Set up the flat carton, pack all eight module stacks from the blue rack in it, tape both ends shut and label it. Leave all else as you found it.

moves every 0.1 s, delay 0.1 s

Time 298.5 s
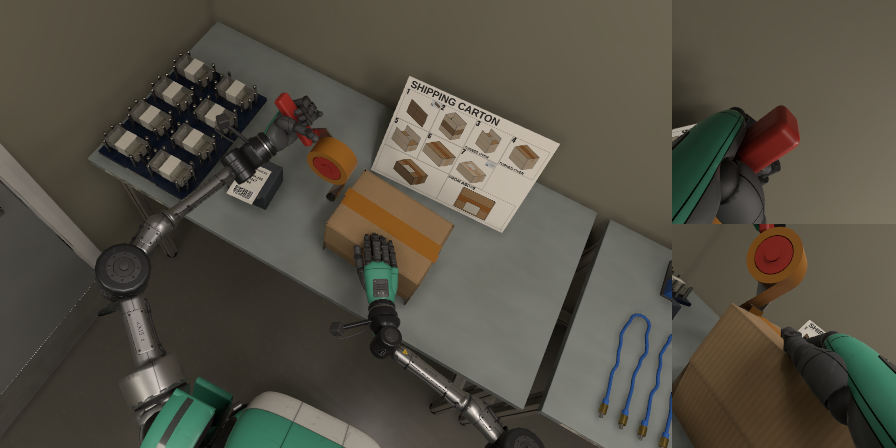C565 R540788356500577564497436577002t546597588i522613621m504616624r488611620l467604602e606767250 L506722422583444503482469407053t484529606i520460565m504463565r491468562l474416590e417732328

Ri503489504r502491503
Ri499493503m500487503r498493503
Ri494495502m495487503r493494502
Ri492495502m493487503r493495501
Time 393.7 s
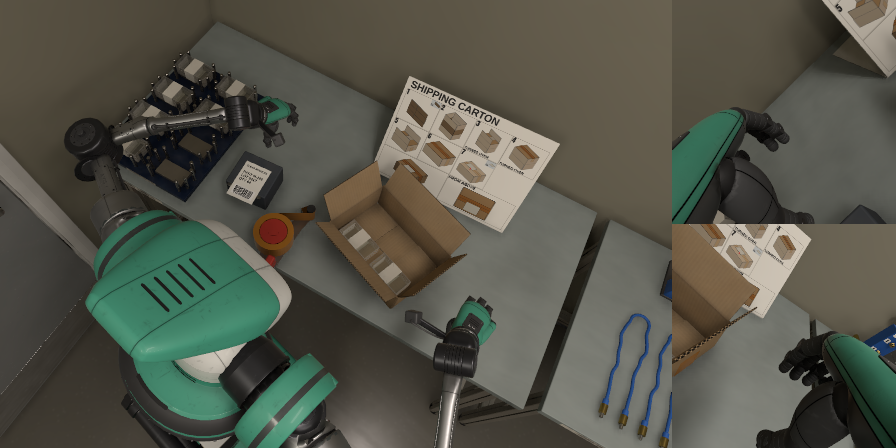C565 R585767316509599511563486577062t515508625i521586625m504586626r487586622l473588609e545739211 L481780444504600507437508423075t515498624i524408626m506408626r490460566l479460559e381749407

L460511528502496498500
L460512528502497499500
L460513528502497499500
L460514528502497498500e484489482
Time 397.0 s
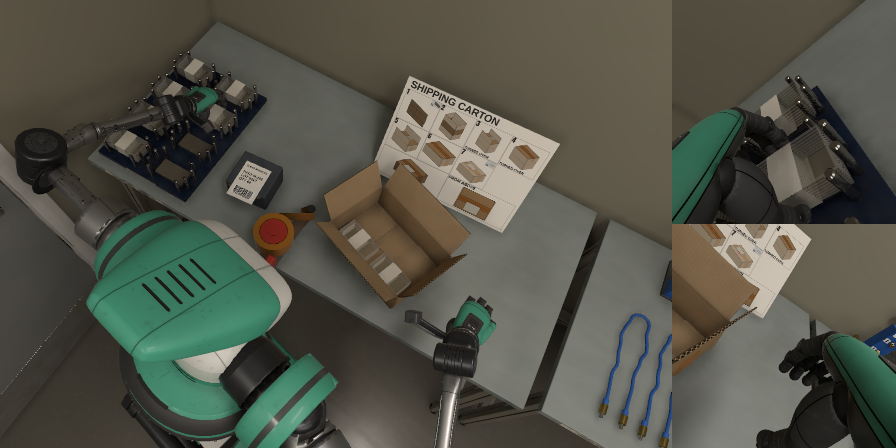C565 R585767316509599511563486577062t515508625i521586625m504586626r487586622l473588609e545739211 L434813479510598518452521415054t515490625i524421626m506421625r490460566l479460559e363739392

Lt501481498i499508499
L500497500t501481498i499509499m500511498r500500497
L501491500r500500497l501499498
L500483499l501499498
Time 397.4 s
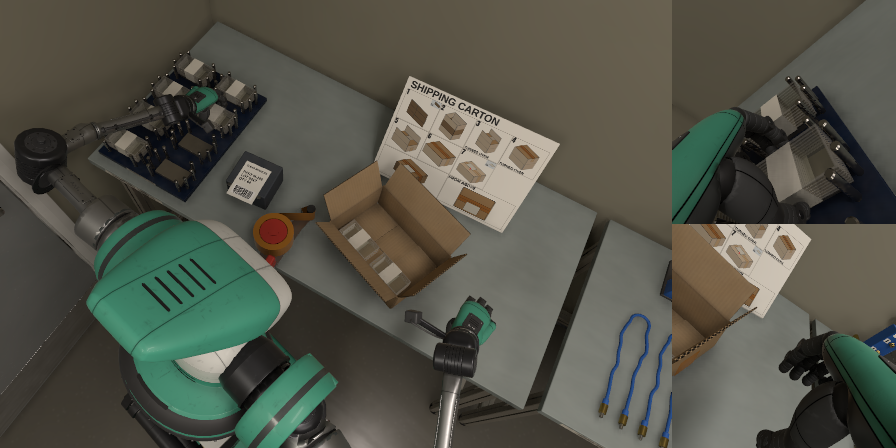C565 R585767316509599511563486577062t515508625i521586625m504586626r487586622l473588609e545739211 L434813479510598518452521415051t515488624i523422625m506422625r490460563l479460556e363739392

L500476499r500500497l500499498
L501473499
L502471499499501500500r500499497l500500498
L509471494499503500500
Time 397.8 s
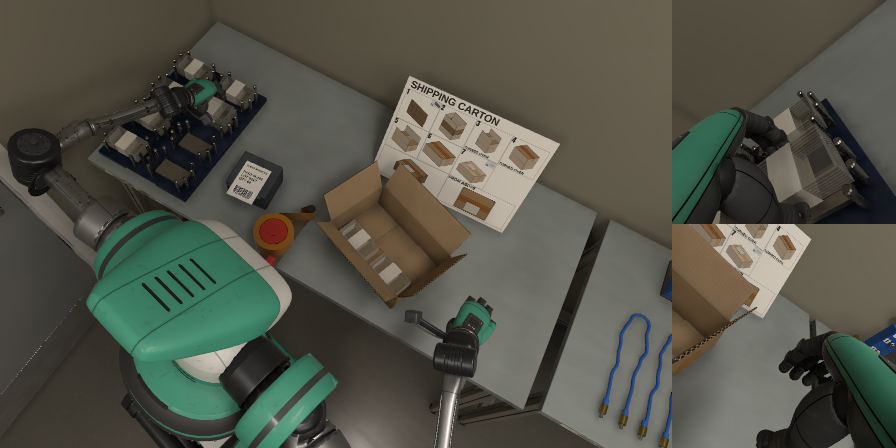C565 R585767316509599511563486577062t515508625i521586625m504586626r487586622l473588609e545739211 L434803478510598518452521415051t515488625i523422625m506422626r490460559l479459554e362736390

L522471486500504500500r500499498l500499498
L534473479500505500500e500504501
L539476475500504500500r500499498l500499498
L540479474500504500500
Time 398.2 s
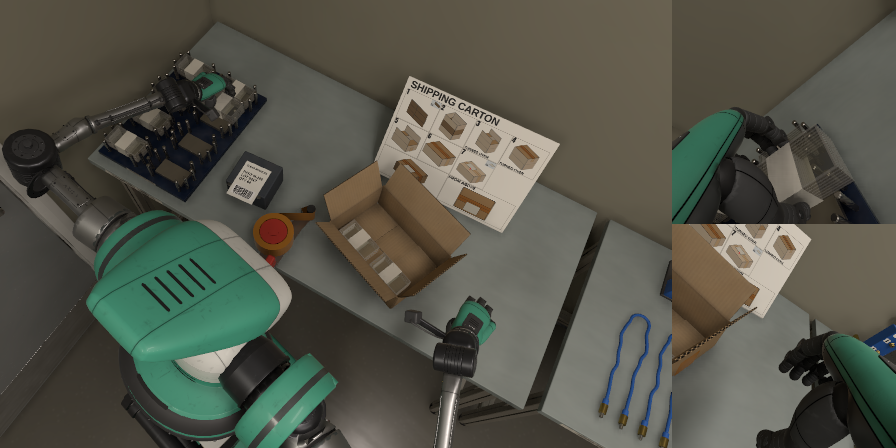C565 R584767316509599511563486577062t515508625i521586625m504586626r487586622l473588609e545739211 L444791472511598517447521418051t515488625i523422625m506423626r490459557l478458552e361735389

L540481474500503500500
L541482475500503500500
L542483476500503500500
L542484475500504500500
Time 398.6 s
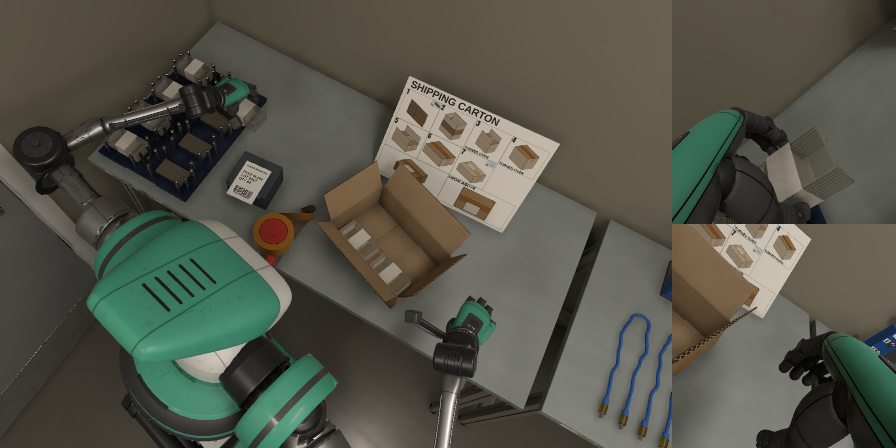C565 R584767316509599511563486577062t515508625i521586625m504586626r487586622l473588609e545740211 L459784463512598517444521420051t515488625i523422625m506423626r490458556l478458551e365739394

L542484474500504499500
L542484474499504499500
L542485474500504500500
L542488474500504500500e533516522
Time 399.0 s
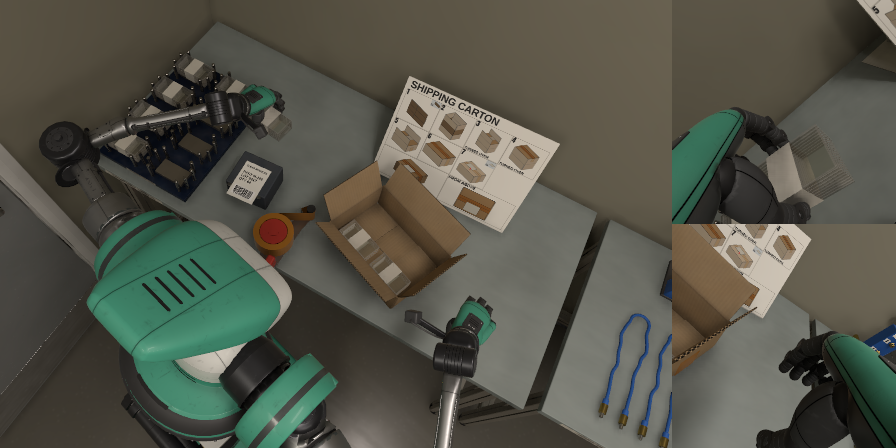C565 R584767316509599511563486577062t515508625i521586625m504586626r487586622l473588609e545740211 L478777451513598516439521423051t515488625i523422625m506423626r490458556l478458551e373746402

L543489475500504500500
L543490476500504500500
L543492475500504500500
L543492476500504500500e543509515
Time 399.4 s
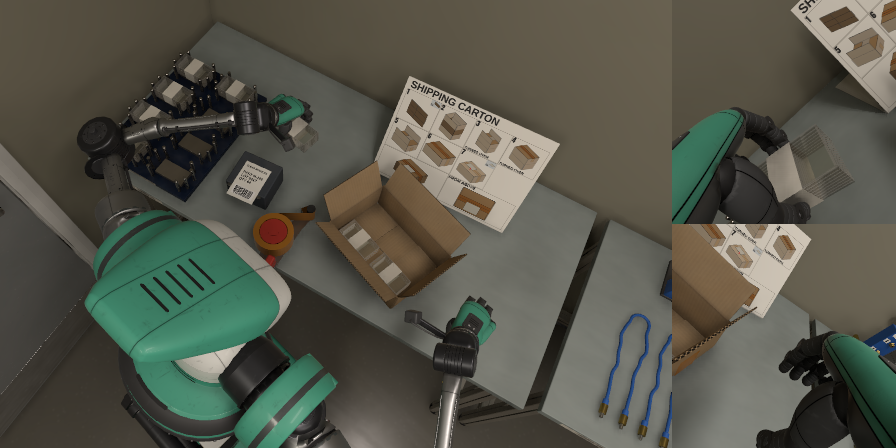C565 R584767316509599511563486577062t515508625i521586625m504586626r487586622l473588609e545739211 L496773440514598515435521427051t515488625i523422625m506423626r490458556l478458551e388753411

L543493476500504500500
L542493475500504500500
L542494472500505499500
L543496471500505499500
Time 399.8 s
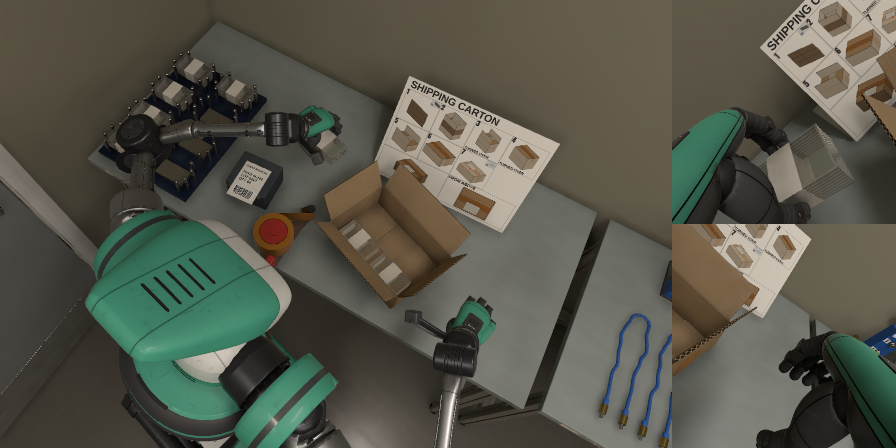C565 R585767316509599511563486577062t515508625i521586625m504586626r487586622l473588609e545739211 L512770431514598514431520430051t515488625i523422625m506423626r490458556l478458551e407756416

L543497471501504500500e546500502
L533498476501503500500
L516498488
hold
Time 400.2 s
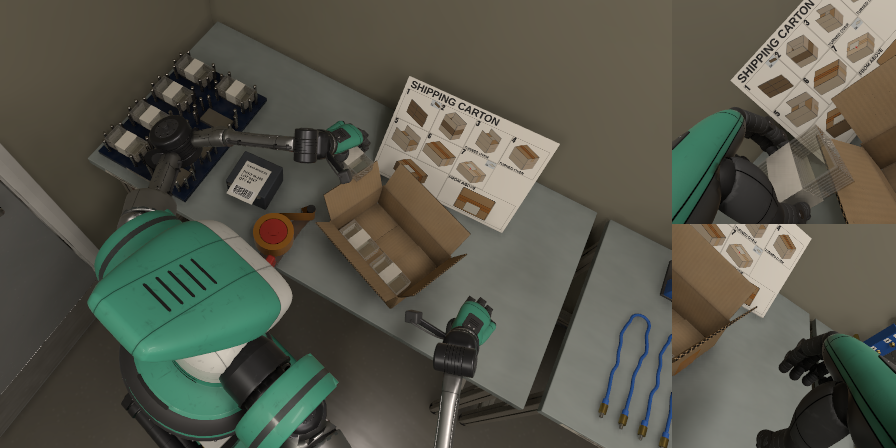C565 R585767316509599511563486577062t515508625i521586625m504586626r487586622l473588609e545740211 L529769419515598514427521435051t515488625i523422625m506423626r490458556l478458551e425757417

L499499500
hold
L507500494
L520500485499501500500
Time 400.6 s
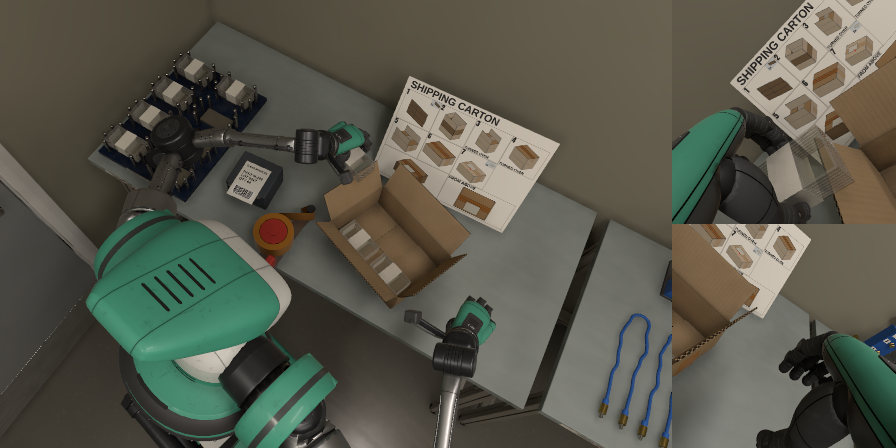C565 R584767316509599511563486577062t515508625i521586625m504586626r487586622l473588609e545740211 L529769419516598514427521435051t515488625i523422625m506423626r490458556l478458551e426757417

L530501477
L532503473500501500500
L530504470
L527505469e531498490
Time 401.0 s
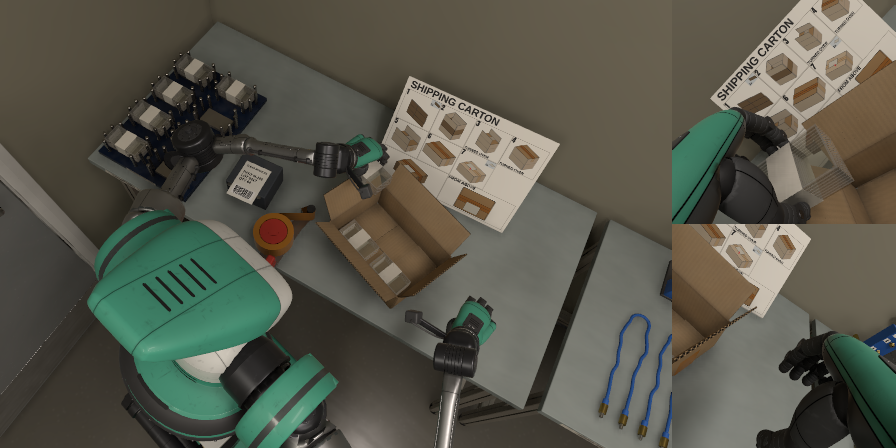C565 R585767316509599511563486577062t515508625i521586625m504586626r487586622l473588609e545740211 L540770411515598513426520436051t515488625i523422625m506423626r490458556l478458551e438757415

L526507469500501500500
L526509469
L525511468t500481497i500507499m500510497r500499500
L524511469501501499500
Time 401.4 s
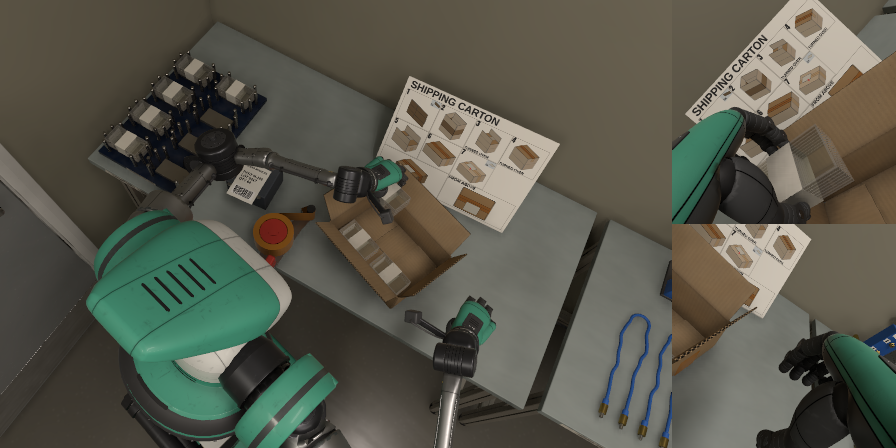C565 R585767316509599511563486577062t515508625i521586625m504586626r487586622l473588609e545739211 L552774397515598513426520436051t515488625i523422625m506423626r490458556l478458551e451757410

L524512469
L524514469500501500500e526501482
L524517471
L522520476500501500500
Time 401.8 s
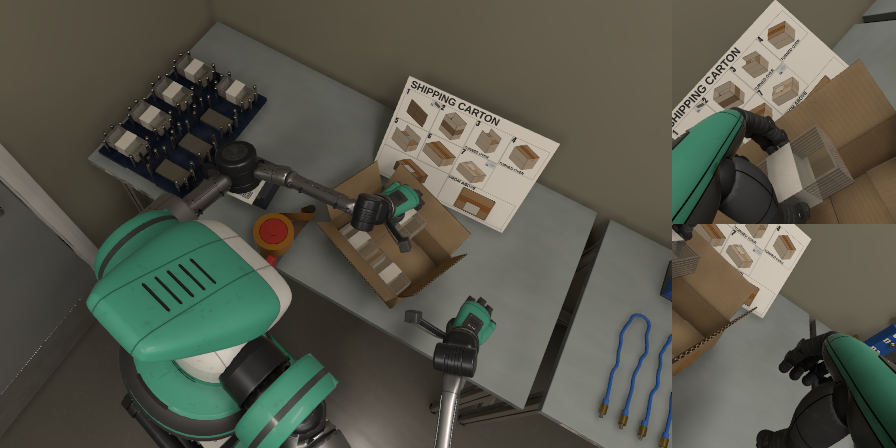C565 R585767316509599511563486577062t515508625i521586625m504586626r487586622l473588609e545739211 L563779384515598513425520437051t515488624i524423625m507423625r490457556l478458551e462759403

L519524482
L516527486
L511529491500500499500
L505529495
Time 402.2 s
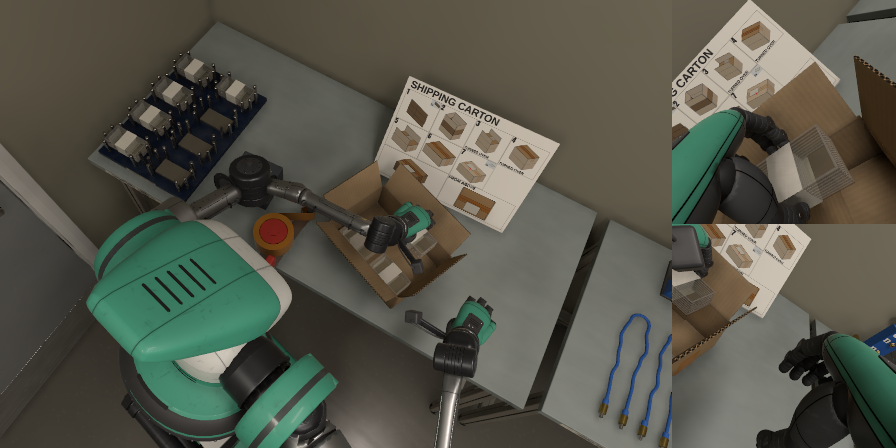C565 R585767316509599511563486577062t515508625i521586625m504586626r487586622l473588609e545739211 L570788377515598513424520438051t515488624i524423625m507423625r490457556l478458551e469762396

L501531499e497511499
L499531499
L499531500
L499530500
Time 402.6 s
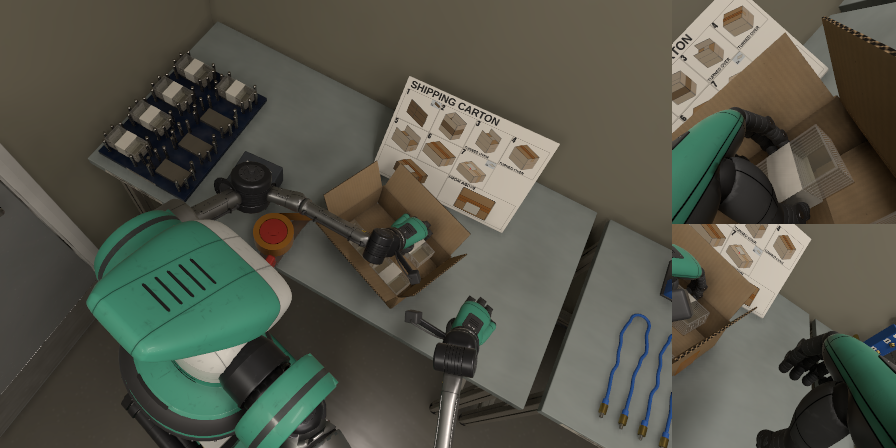C565 R585767316509599511563486577062t515508625i521586625m504586626r487586622l473588609e545739211 L571803376516598513424521438051t515488624i524423625m507423625r490457556l478458551e469767394

L500527500
L500522500
L500517500
L500514500
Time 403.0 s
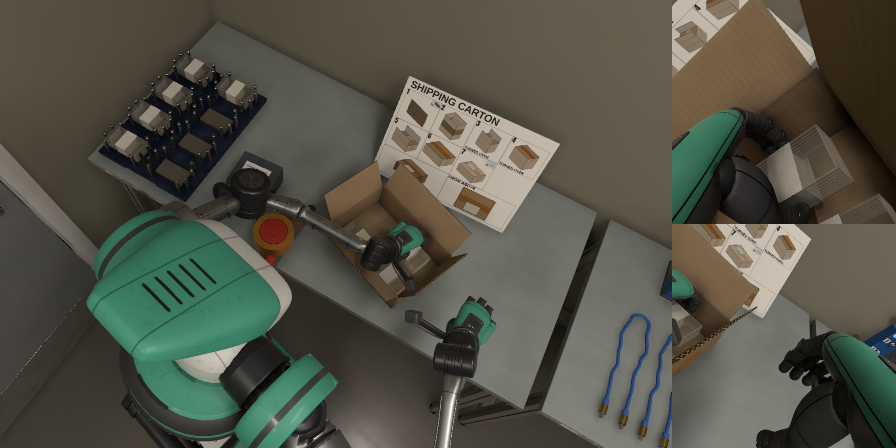C565 R585767316509599511563486577062t515508625i521586625m504586626r487586622l473588609e545739211 L571813376516598514425521438051t515488624i524423625m507423625r490457556l478458551e468772393

L500512500
L500509500e500500500
L500506500
Lt502481498
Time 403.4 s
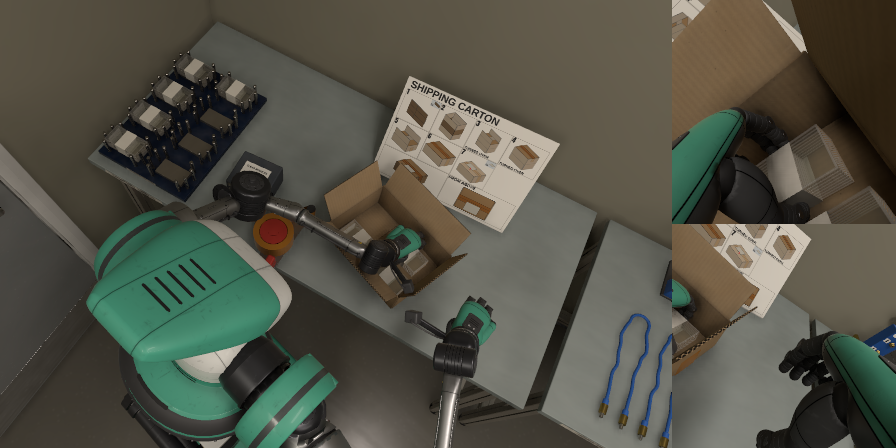C565 R585767316509599511563486577062t515508625i521586625m504586626r487586622l473588609e545739211 L571818376516598513425521438051t515488624i524423625m507423625r490457556l478458551e467774392

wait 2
Lt501490500i500503500m499505499
Lt499500500i500501500m500501500
Lt500501500i500499500m500499500
Lt500501500i500498500m500498500
Lt500501500i500497500m500497500
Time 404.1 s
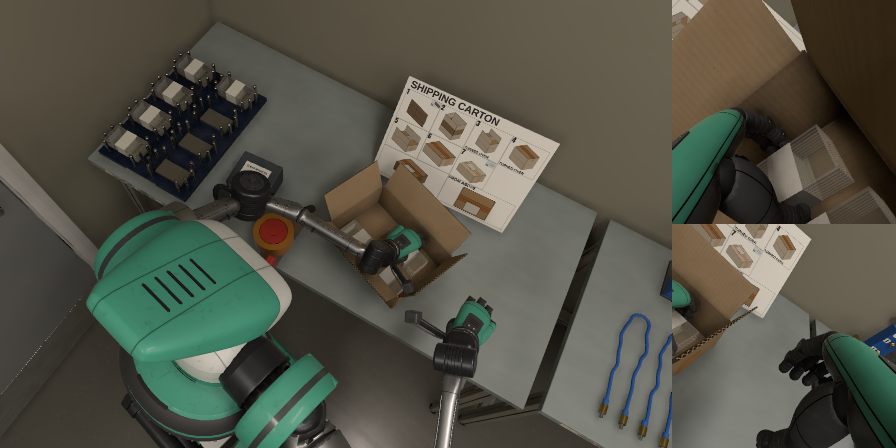C565 R585767316509599511563486577062t515508625i521586625m504586626r487586622l473588609e545739211 L571818376516598513425521438053t515490625i524422625m506422626r490457556l478458551e467774392

L500500501t500502500i500497500m500497500
Lt500504500i500497500m500495500
hold
Lm500496500
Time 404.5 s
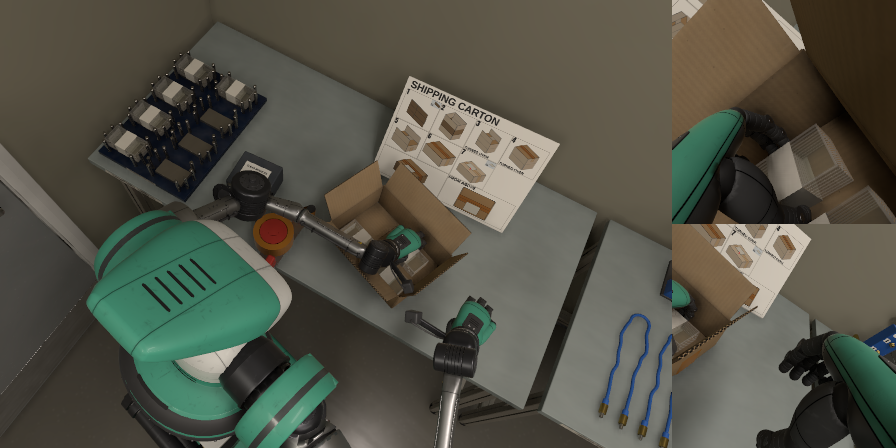C565 R585767316509599511563486577062t515508625i521586625m504586626r487586622l473588609e545739211 L571818376516598513425521438058t515492625i524418625m506419626r490457556l478458551e467774392

Lt500501500i500499500
hold
hold
L500493500m501499499
L500486500
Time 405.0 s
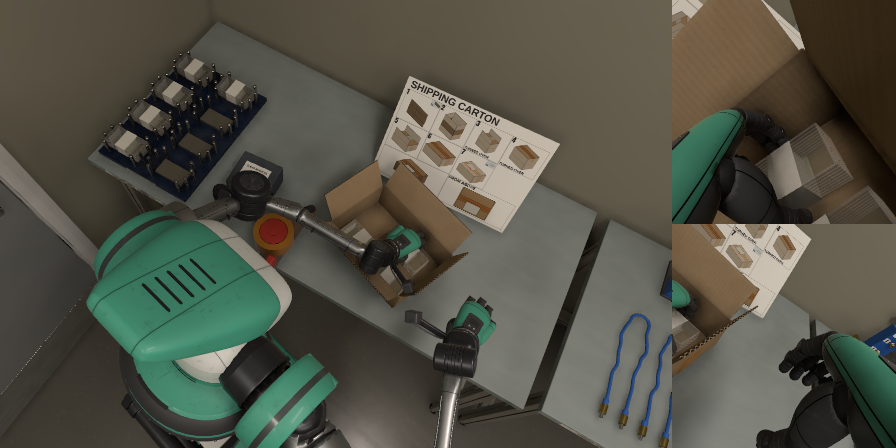C565 R585767316509599511563486577062t515508625i521586625m504586626r487586622l473588609e545739211 L571818376516598513425521438063t515494625i524417625m506416626r490457556l478458551e467774392

L500477500t500499500
L500472500t500498500m500499500
L499466500
L498461500i500499500r500502502l500501501e503483505
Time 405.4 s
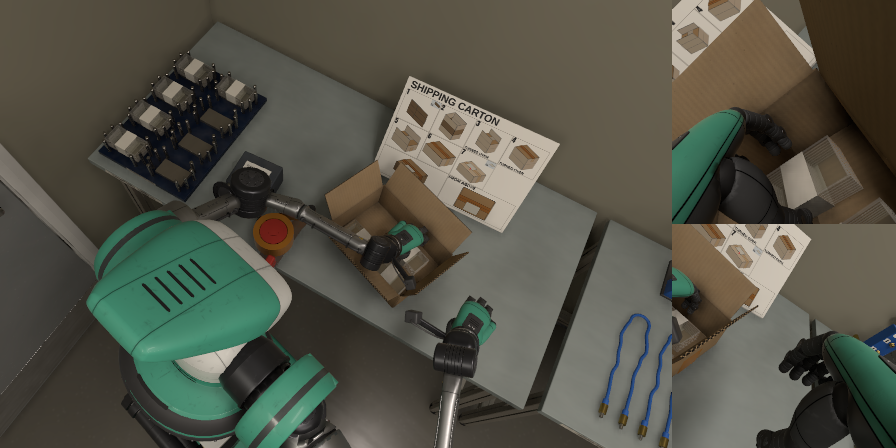C565 R585767316509599511563486577062t515508625i521586625m504586626r487586622l473588609e545739211 L571810376516598513425521438063t515494625i524417625m507416625r490457556l478458551e468771393

L497458499t500498500r500503504l501502505
L496458500m499500501r500502506l500502504
L488461507l501501506
L481466514r500500502l500501504
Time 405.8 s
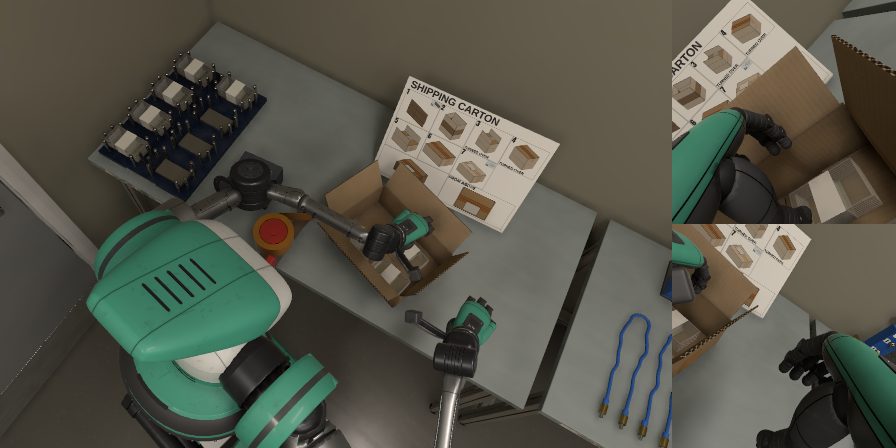C565 R585767316509599511563486577062t515508625i521586625m504586626r487586622l473588609e545739211 L570796376516598513425521438061t515492625i524416625m507415625r490460559l479460553e469764395

L485478512r500500502l500501504e489490512
Lr500500502l500500502
hold
Lr500500502
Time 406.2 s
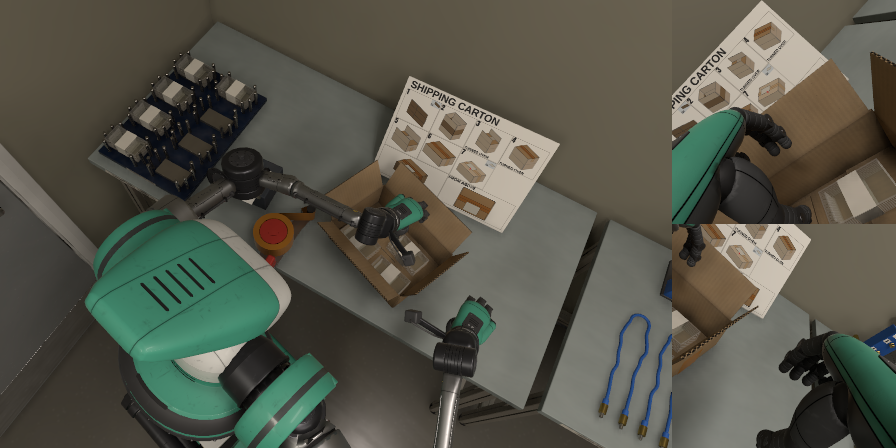C565 R584767317509599511563486577062t515508625i521586625m504586626r487586622l473588609e545739211 L565784380516598513425521438061t515491625i524416625m506415626r490460563l478461559e465760400

Lr500500502
hold
L499499500
L499499500
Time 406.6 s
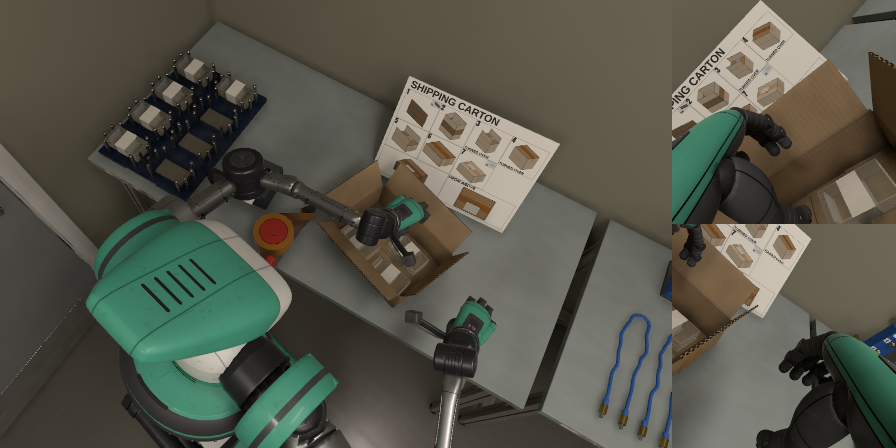C565 R585767316509599511563486577062t515508625i521586625m504586626r487586622l473588609e545739211 L565784380516598513425521438061t515491625i524416625m506415626r490460565l479461559e465761399

hold
hold
L486491514500499500500t500503500i500496500m500497500
L473483528t500507500i500492500m500493500
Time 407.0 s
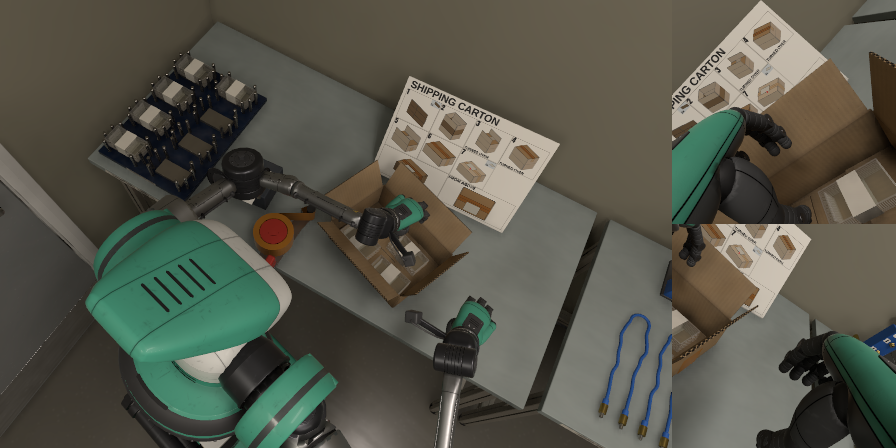C565 R585767316509599511563486577062t515508625i521586625m504586626r487586622l473588609e545739211 L565784380516598513424521438061t515491625i524416625m506415626r490460566l479461559e465761399

L465480537500498500500
L464484539e464495523
L464487540500498500500
L465489541
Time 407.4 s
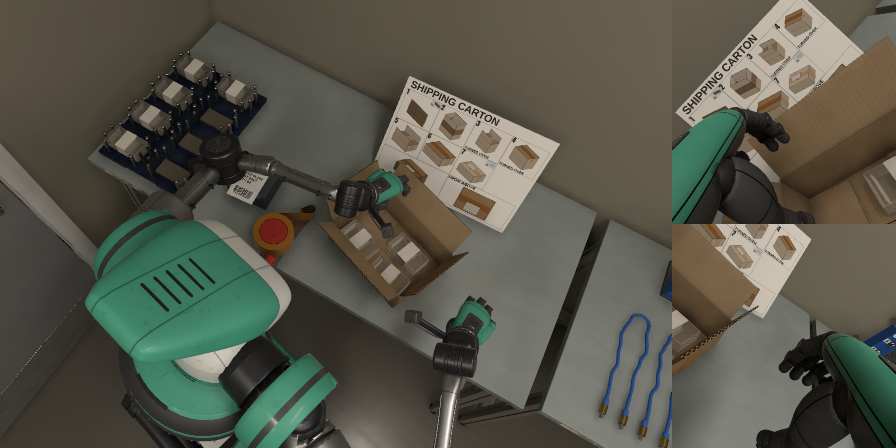C565 R584767316509599511563486577062t515508625i521586625m504586626r487586622l473588609e545739211 L550777395516598514426521436075t515498625i524408625m506409626r490460566l479461559e453759408

L465490541499499501500
L464491541499499501500e458495513
L463495540500498501500
L462498540500497500500
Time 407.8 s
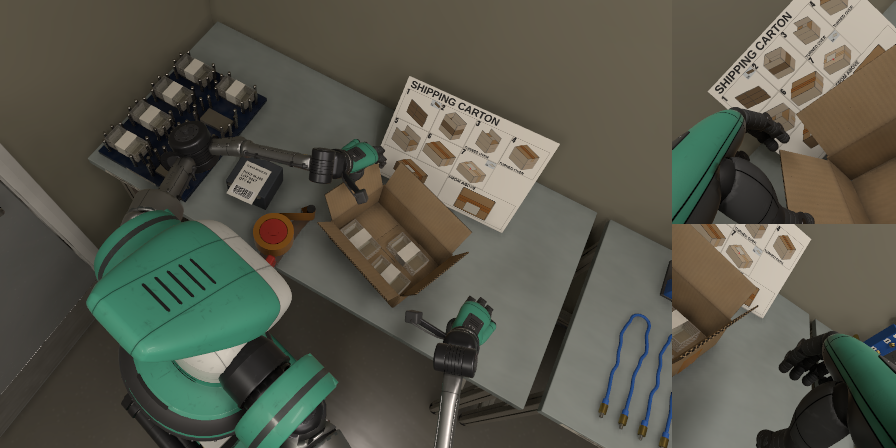C565 R585767316509599511563486577062t515508625i521586625m504586626r487586622l473588609e545739211 L536773412516598514427521435075t515498625i524408625m506408626r490460566l479461559e435759415

L462501539500497500500
L461501539500496500500
L461503538500496501500e457494499
L462505538500495501500
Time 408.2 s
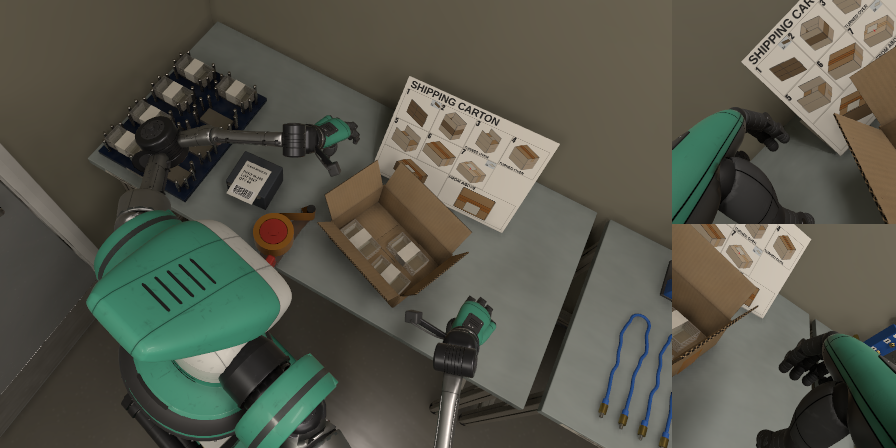C565 R585767316509599511563486577062t515508625i521586625m504586626r487586622l473588609e545739211 L520773428515598515431521431075t515498625i524408625m506408626r490460566l479461559e417758417

L463506538500495500500
L463509537500495500500
L462510538500496500500
L461511538500496500500
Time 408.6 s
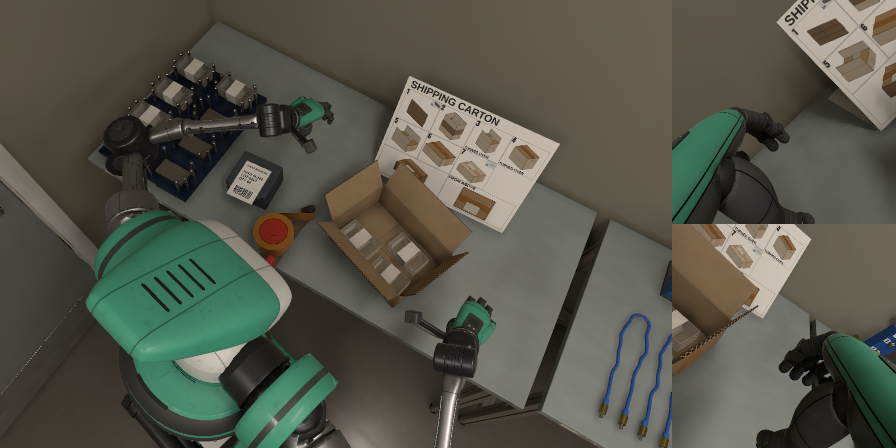C565 R585767316509599511563486577062t515508625i521586625m504586626r487586622l473588609e545739211 L506776442514598515435521427075t515498625i524408625m506408626r490460566l479461559e400756415

L461511538500495500500
L461511537500495500500
L463511536500496500500
L465510535500497500500
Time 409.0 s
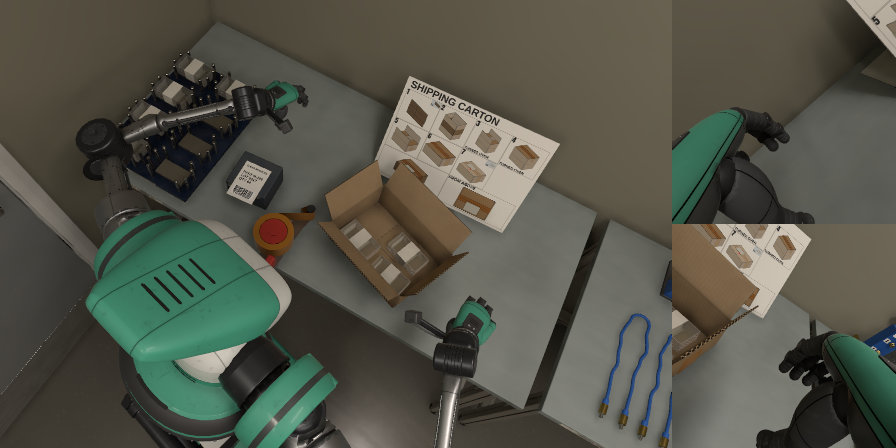C565 R584767316509599511563486577062t515508625i521586625m504586626r487586622l473588609e545739211 L490780458513598516439521423075t515498625i524408625m506408626r490460566l479461559e387754410

L466510534500497500500
L466511534500497500500
L466512534501497500500
L466511535501497500500
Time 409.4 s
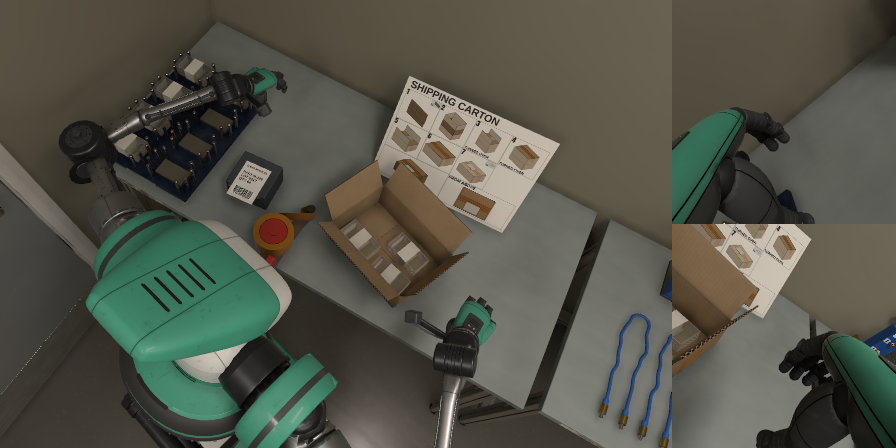C565 R585767316509599511563486577062t515508625i521586625m504586626r487586622l473588609e545739211 L474786474512598516443520420075t515498625i524408625m506408626r490460566l479461559e380751407

L466513534500497500500
L466514534500497500500
L466516534500497500500
L466517533500496500500
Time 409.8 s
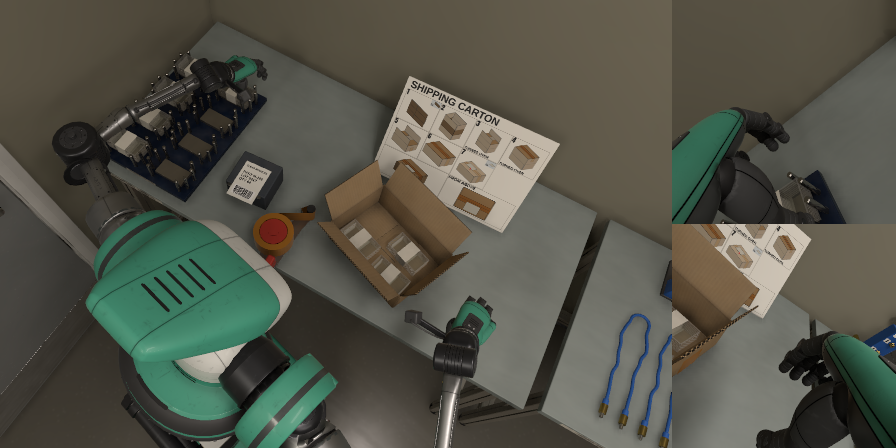C565 R585767316509599511563486577062t515508625i521586625m504586626r487586622l473588609e545739211 L462791487512598517446521419075t515498625i524408625m506408626r490460566l479461559e377750405

L470521530500495500500
L475525525501495500500
L485526515
L492524506
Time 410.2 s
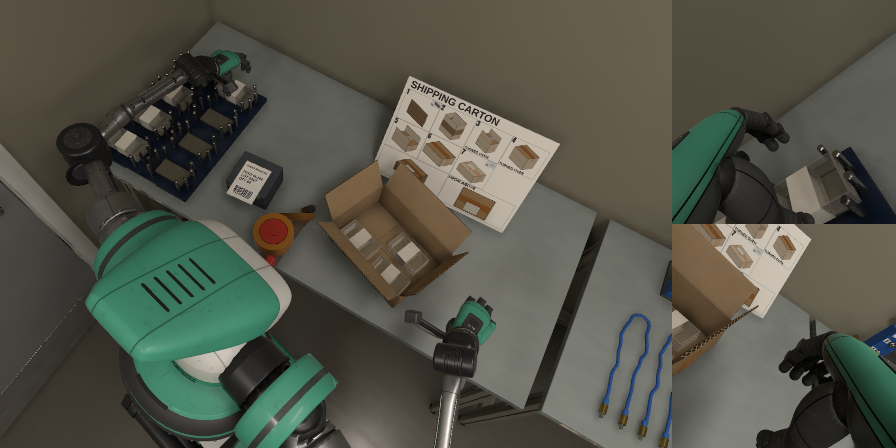C565 R584767316509599511563486577062t515508625i521586625m504586626r487586622l473588609e545739211 L448801500511598518451521415075t515498625i524408625m506408626r490460566l479461559e378752405

L497523501
L498523499e502501501
L499519499
L499512501
